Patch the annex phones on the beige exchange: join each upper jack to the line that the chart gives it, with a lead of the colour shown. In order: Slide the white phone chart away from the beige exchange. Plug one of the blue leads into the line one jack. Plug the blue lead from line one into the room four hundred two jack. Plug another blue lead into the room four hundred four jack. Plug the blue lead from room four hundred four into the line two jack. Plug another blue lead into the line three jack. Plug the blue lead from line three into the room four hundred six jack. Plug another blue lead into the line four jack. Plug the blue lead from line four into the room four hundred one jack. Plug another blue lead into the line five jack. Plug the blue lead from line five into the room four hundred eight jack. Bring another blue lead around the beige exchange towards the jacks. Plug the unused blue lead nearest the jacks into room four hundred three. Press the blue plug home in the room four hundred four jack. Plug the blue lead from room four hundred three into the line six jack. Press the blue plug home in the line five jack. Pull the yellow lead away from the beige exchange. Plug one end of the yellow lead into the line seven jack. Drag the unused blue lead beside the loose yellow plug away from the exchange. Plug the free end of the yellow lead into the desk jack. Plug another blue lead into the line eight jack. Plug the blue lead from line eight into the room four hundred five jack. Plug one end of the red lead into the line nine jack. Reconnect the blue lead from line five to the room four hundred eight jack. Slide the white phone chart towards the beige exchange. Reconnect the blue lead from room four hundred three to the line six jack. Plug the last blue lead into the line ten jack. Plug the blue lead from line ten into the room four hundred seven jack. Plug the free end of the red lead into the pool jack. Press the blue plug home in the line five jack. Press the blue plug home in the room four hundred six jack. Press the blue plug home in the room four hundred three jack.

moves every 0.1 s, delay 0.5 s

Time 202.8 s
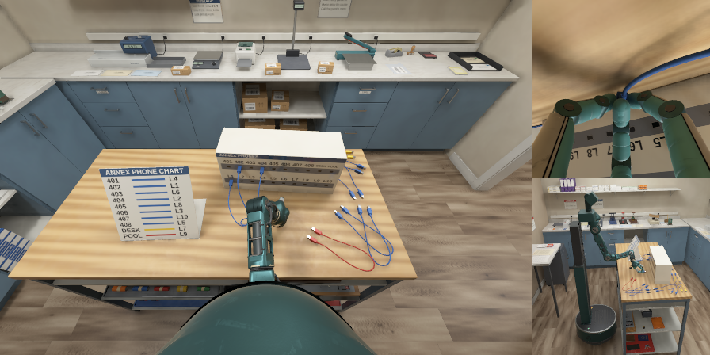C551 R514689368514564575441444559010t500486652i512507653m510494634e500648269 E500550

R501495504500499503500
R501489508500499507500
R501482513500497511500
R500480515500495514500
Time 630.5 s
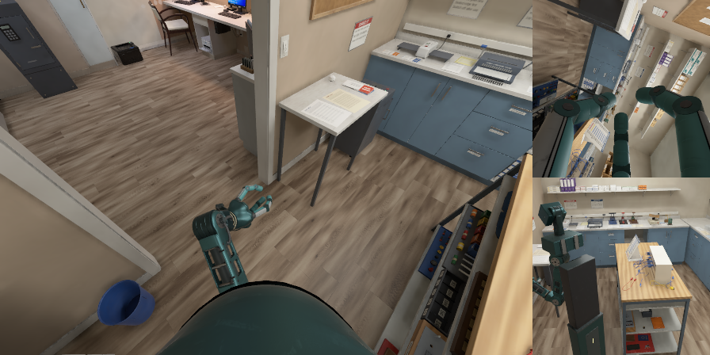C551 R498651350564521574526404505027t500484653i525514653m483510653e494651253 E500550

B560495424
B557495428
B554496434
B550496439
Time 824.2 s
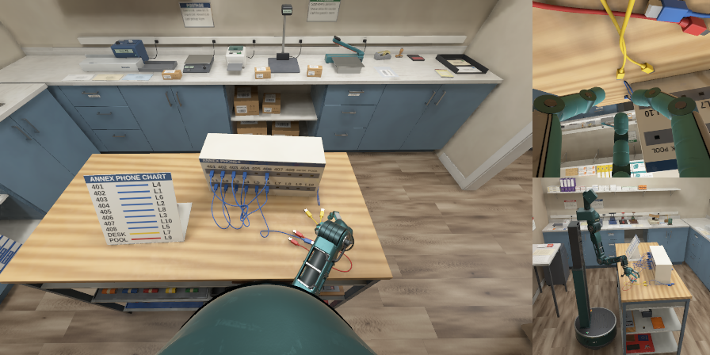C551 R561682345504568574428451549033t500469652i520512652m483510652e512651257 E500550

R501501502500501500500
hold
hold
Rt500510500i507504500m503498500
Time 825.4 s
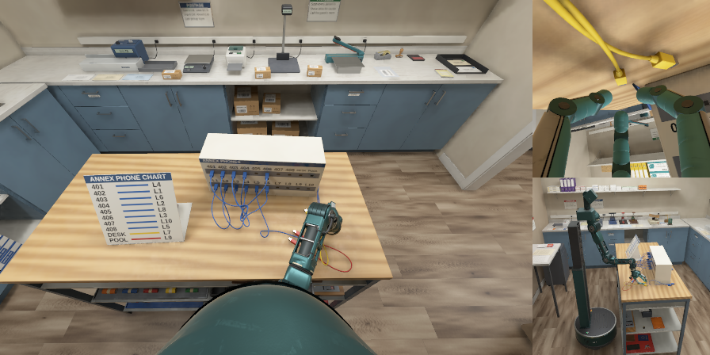C551 R562692361517567572444446563028t500480655i526515652m486508652e515647271 E500550

R502502500500501500500
R503504500
R503507500500501500500
R502510500
R501512500
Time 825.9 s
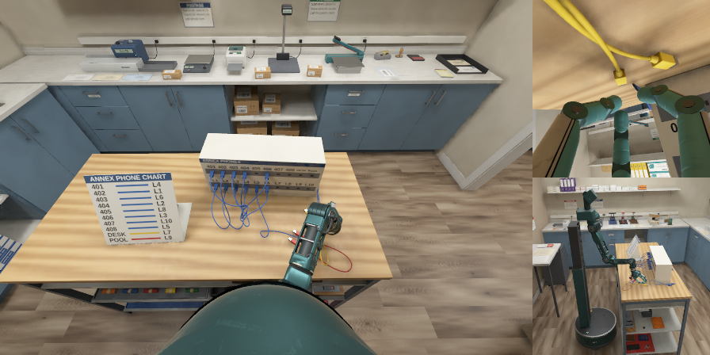C551 R562692361517567572444446563020t500492652i527515652m486508652e515647271 E500550

R500512500
R500510500
R500507500
R499504501
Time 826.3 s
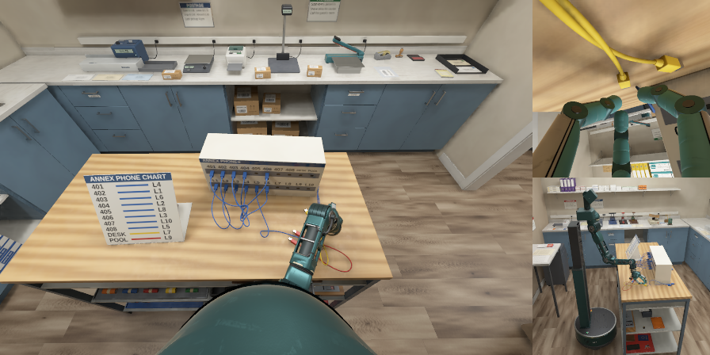C551 R563694361518567572445446564020t500492652i527515652m486508652e516646271 E500550

R498502501
hold
hold
hold
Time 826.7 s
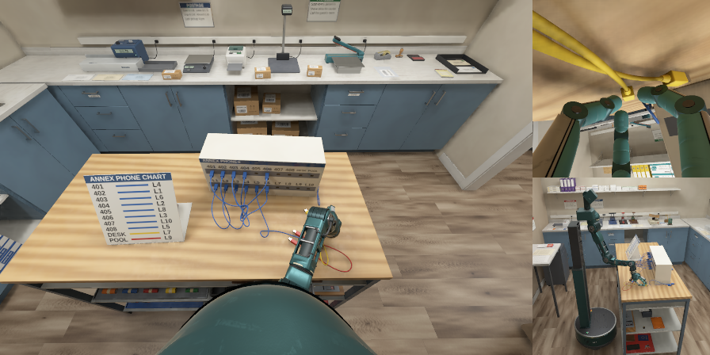C551 R564699362518567572445446564020t500492652i527515652m486508652e516646271 E500550

Ri492495502
Ri489494500
Ri488493498
Ri486492496
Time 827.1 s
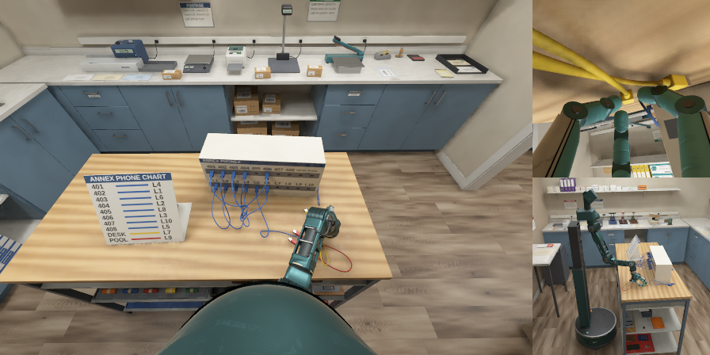C551 R563699362518567572445446564020t500492652i527515652m486508652e516646271 E500550

Ri485492495
R500501500t500503499i485491494
Rt500505498i485491493
Rt500508497
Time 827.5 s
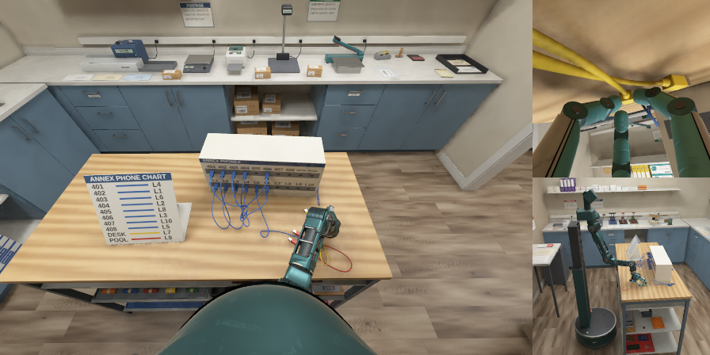C551 R563699362518567572445446564015t500491652i520512654m486508652e516646271 E500550

Rt500510496
Rt500512495
hold
hold
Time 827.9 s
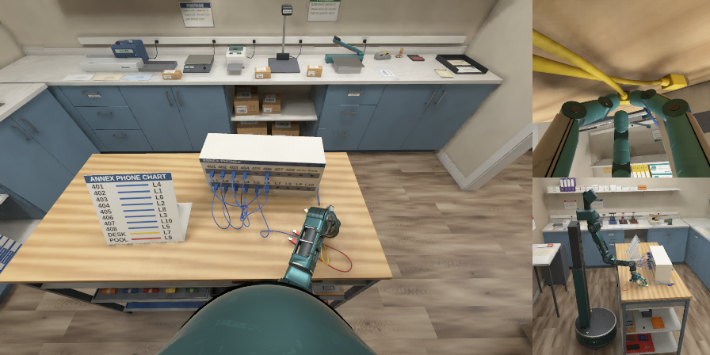C551 R563699362518567572445446564014t500489654i517510654m486508652e516646272 E500550

hold
hold
R500493500
R500485499
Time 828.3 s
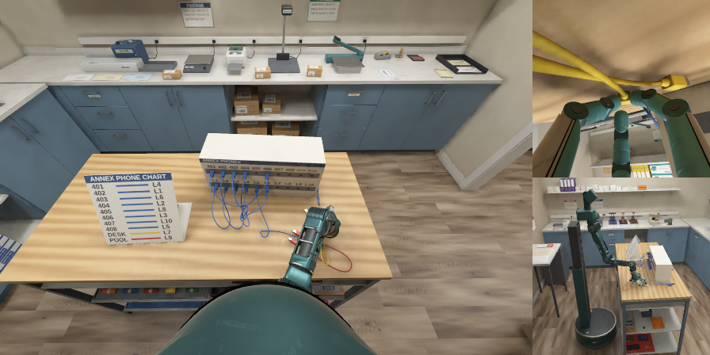C551 R563700362518567572445446564013t500491653i518510654m486508652e516646271 E500550

R498475499
R494469500500499500500
R488468501500497500500
R482472501500495500500
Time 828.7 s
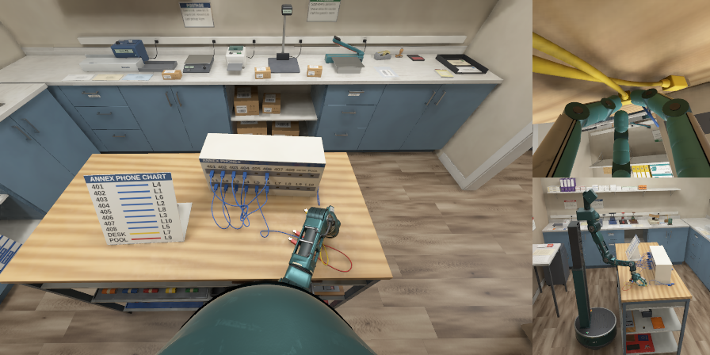C551 R563700362518567572445446564013t500492653i518511654m486508652e516646271 E500550

R477476502501493500500
R473480503501492501500
R470487503500492501500
R467494503500493500500
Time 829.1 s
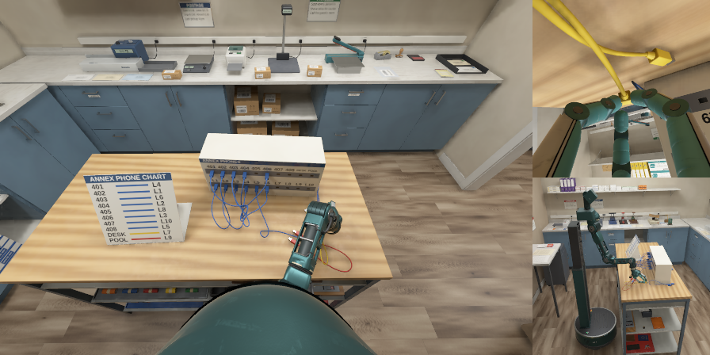C551 R561689362517567572444446563013t500492653i518511654m486508652e515647271 E500550

R465499504500494500500
R465502506501494500500
R465503507501495500500
R466503507500495501500
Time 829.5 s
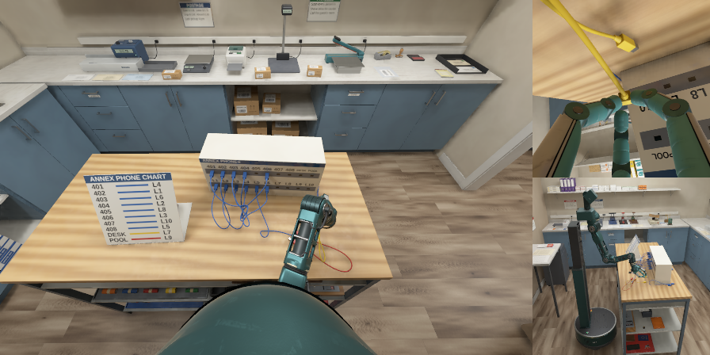C551 R551679362510566574439445557013t500492653i518511654m486508652e513647270 E500550

R467501508500495501500
R468501510500496500500
R469504513500497500500
R472507517
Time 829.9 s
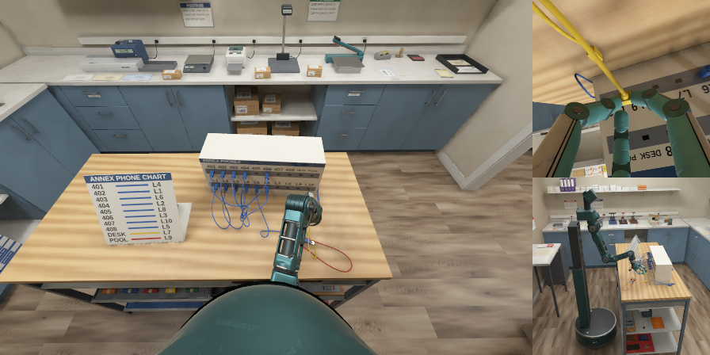C551 R537679364504566575434445551013t500492653i518511654m486508652e509648268 E500550

R479510523500498501500
R488512526
R495510522
R498507514
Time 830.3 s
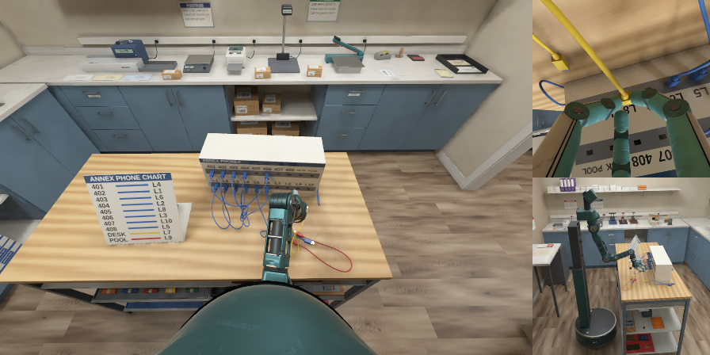C551 R523680367499566575431445548013t500492653i518511654m486508652e505648268 E500550

R499503506
hold
hold
hold
